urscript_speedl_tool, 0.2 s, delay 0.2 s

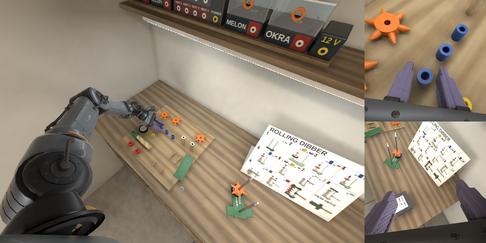R 536 284 -210, -9 69 72, 85 -32 42, 94. L -141 808 575, 70 70 -14, -19 0 -98, 38. Base. Camera 837, 0 79 61, 100 0 0

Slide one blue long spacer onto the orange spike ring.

speedl(in_tool([0.000, 0.000, 0.000, 0.00, 0.00, 0.00]), a=5) # right
rq_move(0) # right
speedl(in_tool([0.000, 0.000, 0.000, 0.00, 0.00, 0.00]), a=5) # left
rq_move(230) # left
set_base([0.000, 0.000, 0.00])
